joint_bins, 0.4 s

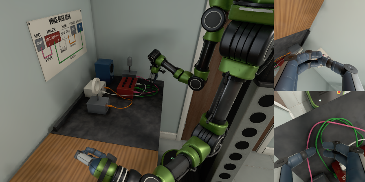R joints 24 -5 117 -29 -106 -104, 385 -382 43, 8 19 -98, 32 92 21, 15, tips 0 -17 129, 12 16 130, -12 15 130. L joints 52 2 100 105 -56 133, 540 449 226, 84 -51 -20, 46 46 75, 0, tips 0 4 129, 12 -2 130, -12 -3 130. Torso joints 598. Base. Camera 318 755 688, 14 -83 -54, -98 -18 2

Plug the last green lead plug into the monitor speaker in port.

130 126 131 130 123 136 30 128 128 128 128 128 128 128 128 128 128 128 128 128 128 128 0 128 128 128 128 128 128 128 128 128 128 128 128 128
